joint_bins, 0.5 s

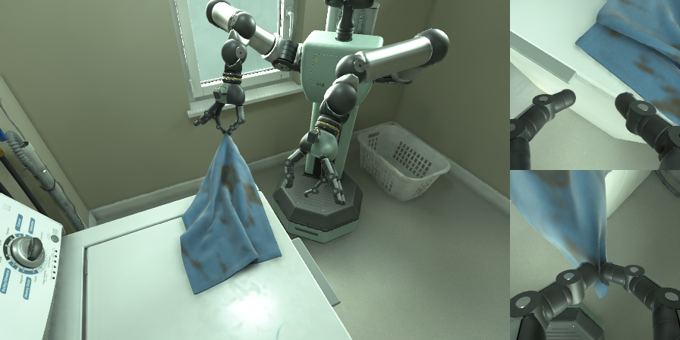R joints 139 39 -120 96 -72 17 -128, 631 -252 1014, 43 3 -90, 5 -100 -1, 1, tips 0 -7 142, 23 101 130, 0 12 143, -23 101 130. L joints 125 9 -121 64 -47 10 -131, 811 34 1029, 69 -19 -70, -27 -96 -1, 34, tips 0 27 145, 23 -103 129, 0 -25 147, -23 -103 129. Torso joints 539. Camera 1307 128 1537, -68 -29 -67, -37 93 -3

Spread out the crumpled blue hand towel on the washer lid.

142 150 127 148 111 135 123 0 128 128 128 128 128 128 128 128 128 128 128 128 102 90 122 76 143 129 124 70 128 128 128 128 128 128 128 128 128 128 128 128 128
